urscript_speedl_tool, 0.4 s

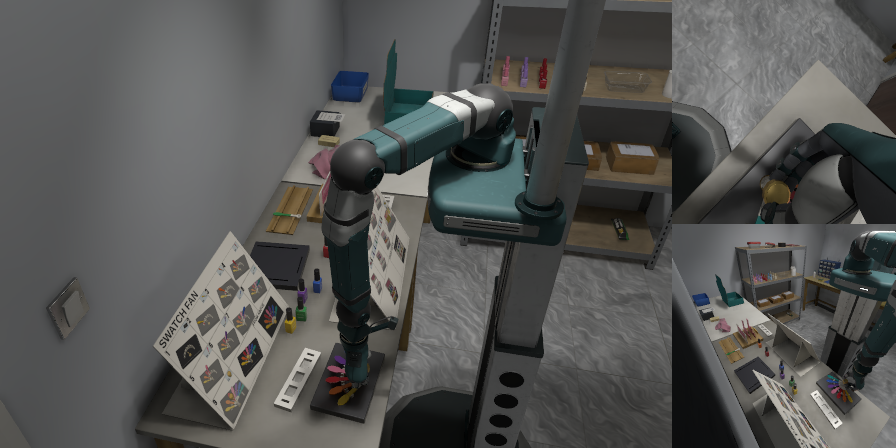R 40 1111 886, 16 79 59, -19 61 -77, 19, tips 15 30 124, 24 64 125, 6 64 125. Base. Camera 1193, -2 60 80, 100 3 0

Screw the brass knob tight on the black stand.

speedl(in_tool([-0.004, -0.002, 0.002, -0.01, 1.16, 1.58]), a=5)
rq_move(245)
set_thumb([0.000, 0.000, 0.000])
set_index([0.000, 0.000, 0.000])
set_middle([0.000, 0.000, 0.000])
set_base([0.000, 0.000, 0.000])
